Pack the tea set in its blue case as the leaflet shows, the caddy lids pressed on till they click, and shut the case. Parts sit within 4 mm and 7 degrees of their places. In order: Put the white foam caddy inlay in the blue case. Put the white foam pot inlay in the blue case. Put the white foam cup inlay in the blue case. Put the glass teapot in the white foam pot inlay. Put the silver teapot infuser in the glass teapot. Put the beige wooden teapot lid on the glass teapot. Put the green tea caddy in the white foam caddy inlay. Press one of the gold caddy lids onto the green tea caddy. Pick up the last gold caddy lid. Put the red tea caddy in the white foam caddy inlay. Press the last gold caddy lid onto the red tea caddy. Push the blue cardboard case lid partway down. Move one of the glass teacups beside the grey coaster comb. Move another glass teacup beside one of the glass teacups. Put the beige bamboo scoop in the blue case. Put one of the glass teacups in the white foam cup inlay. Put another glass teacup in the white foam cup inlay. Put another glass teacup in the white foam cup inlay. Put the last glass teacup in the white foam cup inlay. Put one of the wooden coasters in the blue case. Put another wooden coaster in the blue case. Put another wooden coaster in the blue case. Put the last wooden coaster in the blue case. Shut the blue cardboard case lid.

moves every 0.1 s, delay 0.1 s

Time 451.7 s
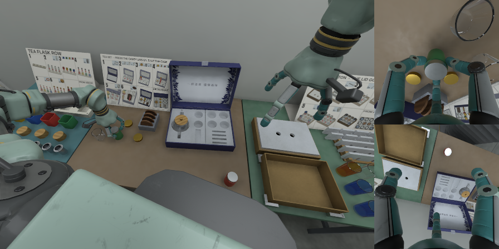C552 R566571316500600500407500537142t500418647i571541647m429541647e619526272 L408659359500600500407500537043t500529646i527485646m476486646e379564305 E522552

L502451499
L511449500
L522452502
L536463505e509495515
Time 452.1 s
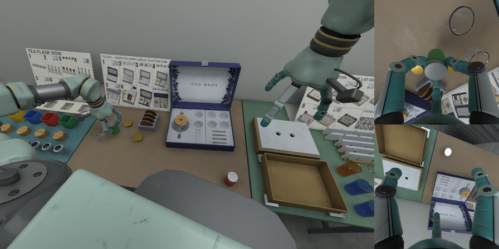C552 R566571316500600500407500537142t500418647i571541647m429541647e619526272 L409645360500600500407500537043t500529646i527485646m476486646e377559302 E522552

L545473507
L551480508
L553483508
L554484508
